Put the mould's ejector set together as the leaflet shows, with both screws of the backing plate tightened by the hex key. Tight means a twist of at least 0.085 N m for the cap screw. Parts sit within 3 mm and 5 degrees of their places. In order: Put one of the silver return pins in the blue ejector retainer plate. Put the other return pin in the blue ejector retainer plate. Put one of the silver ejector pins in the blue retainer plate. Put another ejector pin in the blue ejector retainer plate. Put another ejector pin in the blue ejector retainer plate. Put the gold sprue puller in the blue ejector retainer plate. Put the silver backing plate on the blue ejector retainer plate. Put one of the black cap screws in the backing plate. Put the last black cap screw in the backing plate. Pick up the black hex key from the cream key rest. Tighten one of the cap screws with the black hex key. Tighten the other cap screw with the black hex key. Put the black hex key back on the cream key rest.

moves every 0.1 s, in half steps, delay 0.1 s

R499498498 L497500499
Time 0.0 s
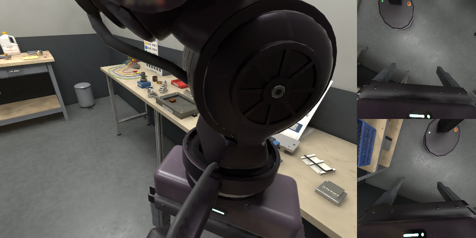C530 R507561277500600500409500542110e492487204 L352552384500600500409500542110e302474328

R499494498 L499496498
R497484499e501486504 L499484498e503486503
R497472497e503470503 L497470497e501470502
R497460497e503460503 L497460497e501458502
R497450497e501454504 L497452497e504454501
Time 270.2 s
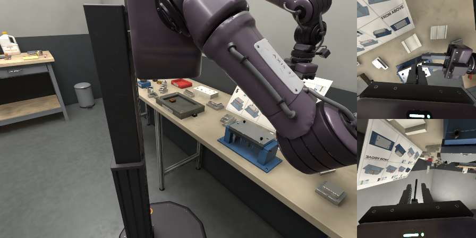C530 R604580403480515597405521477026e550540307 L602566409500600500511500401004e559470464

R502506487484488472500
R502506489484488472500
R503506490485488469500
R502506493485486469500
R502506493486484471500
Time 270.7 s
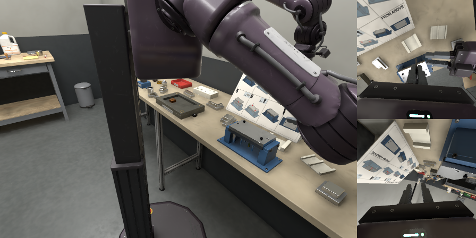C530 R605583400477536591418542462026e555532305 L602566408500600500511500401004e559470464

R503504490488482472500
R502504489489480474500
R500506489489480474500
R501506491488480472500
R502504493489480474500
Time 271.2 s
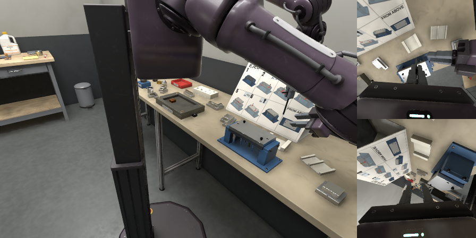C530 R607585396473552581439556444026e561525306 L602566409500600500511500401004e559470464

R499500496495488485500
hold
R496500501
hold
R496498501499498498500
R497500497494490489500 L496500501499492498500
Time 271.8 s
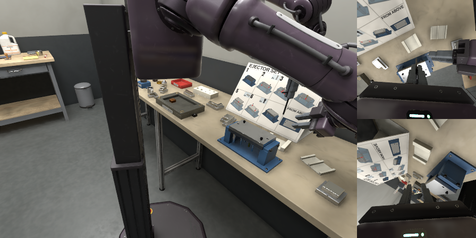C530 R608585395472557577449559437026e563522307 L602566408500600500511500401004e559470464

R499504492490484478500 L492500501499484498500
R503504490490480472500 L489502498500478500500
R502506487488480472500 L485502495500470500500
R502504487489480474500 L485502493500468500500
R502504487491478474500 L485502495500468500500
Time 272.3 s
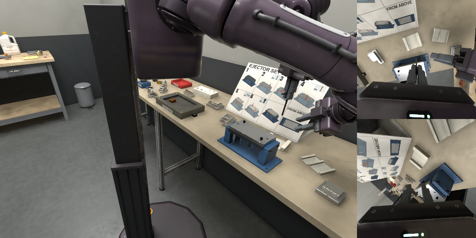C530 R608587392474570567473561426026e565518307 L600567407500600500531500405004e560472465

R502504489490478472500 L487500494498466501500
R502504489488480472500 L487500494498466501500
R500506487489480474500 L488502496500466500500
R502506487489480474500 L488502496500468500500e501498491
R500506487489476476500 L485502495500468500500e499488490
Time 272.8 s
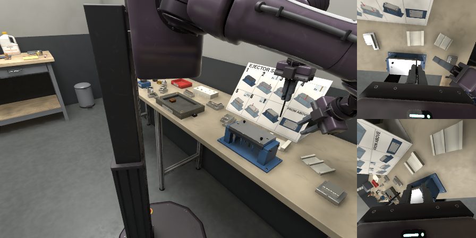C530 R610589389481582555505556417026e566514305 L598568405500600500560500420004e560475466

R499504485491472480500 L487500494500468500500e500496489
R497506486490470484500 L488500496500468500500
R500506487490470484500 L486502496500466500500
R500506487490470484500 L486502496500466500500e502502493
R499504485490470484500 L485500495500468500500e500492487
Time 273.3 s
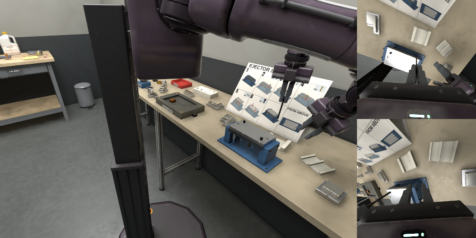C530 R611591384483589542537545419026e568510307 L595569403500600500582500443004e560475465

R497504484492470484500 L485500493500468500500e501498491
R497504484492470484500 L485502493500468500500e502508499
R498508482495468485500 L487502494500468500500
R500508483499468485500 L488502496500466500500
R498506484502468487500 L489502498500466500500e501500496
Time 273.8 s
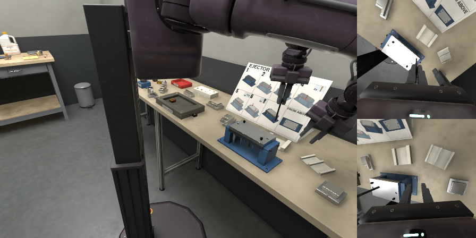C530 R611593379486594532565533432026e569506308 L592569401500600500596500471004e561475464

R495506485502468487500 L486504496500468500500e499492492
R493506486502468487500 L485502493500468500500e500498494
R493508486502468487500 L485502493499468498500
R492508488502468487500 L487502494500468500500
R492508490501468485500 L488502496500468500500
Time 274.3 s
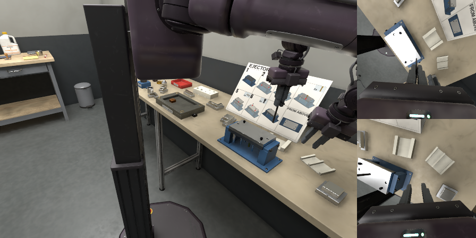C530 R610595375489595529587524456026e568505305 L589570399501600500600499502004e561475463

R490510489501468485500e499490496 L488504496500466500500e501502496
R486508490502468487500 L488504496500466500500e499492492
R482508491507468489500 L485504495500468500500e500496494
R480510490511470494500 L485504495500468500500
R478512491516472498500 L487504494500468500500
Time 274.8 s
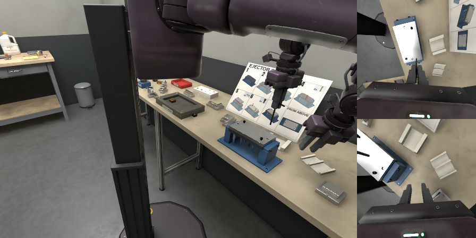C530 R607598372491595530598514486026e566503301 L586572397500600500594500534004e561475462

R476514492520472502500 L490506495500468500500
R473514490520470502500 L488504496498466501500e501502496
R473514490520472502500 L488504496498466501500e499492492
R468514492524476506500 L486504496499468498500e500498489
R462518494525478510500 L485504495499468498500
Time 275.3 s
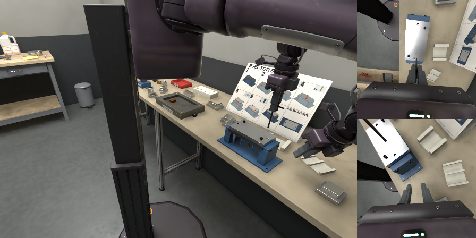C530 R601602369480588543598515516026e562505297 L584574395500600500579500562004e561477461

R461520497526480512500 L485504495500468500500
R461518503526482514500 L487504494500468500500
R458518508525484517500 L487504494500468500500
R458518513525488517500 L486504496500466500500
R462516513521494518500 L486504496500466500500
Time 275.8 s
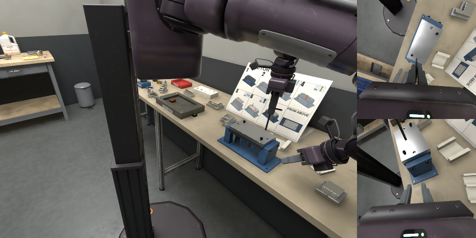C530 R590608369460571558591521537026e563510299 L581575393500600500555500583004e562480460

R468514511515500518500 L487504494500468500500
R476508511512502515500 L487504494500468500500e502512495
R481506507508500510500 L487504494498468501500e500500489
R489502506504500505500 L488504496500472500500e499488492
L489504500500476500500e499492492
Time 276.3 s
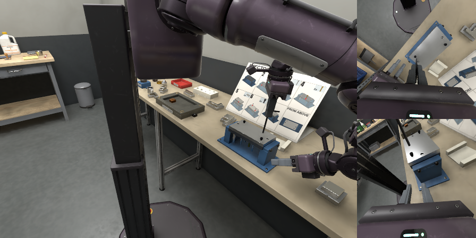C530 R584611371451557566587528541026e564516304 L578577391500600500527500596004e562482459

L491502499500482500500
L493500498500488500500
hold
hold
R496498501
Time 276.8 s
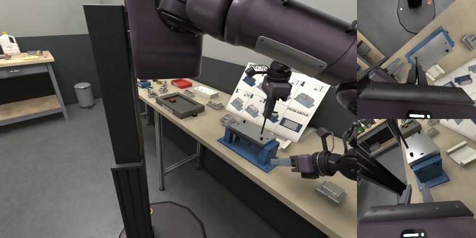C530 R584611371451557566587528541026e564517304 L577577390500600500515500599004e562482458

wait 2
L498500501
hold
L499502503
hold
L498502501
L498502501
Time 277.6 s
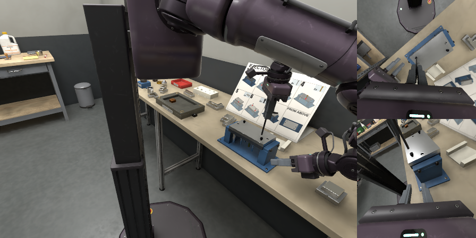C530 R584611371451557566587528541026e564516304 L577578390500600500515500599004e562482458

L498504501
L498504501
L498502501
L499502503
L499502503
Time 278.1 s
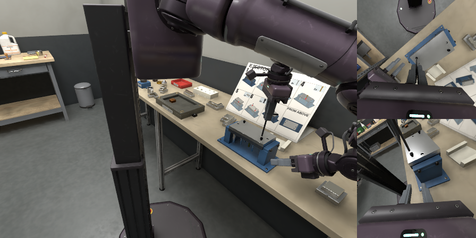C530 R584611371451557566587528541026e564516304 L577579390500600500515500599004e563483457

L500500500
L498500501
hold
hold
hold
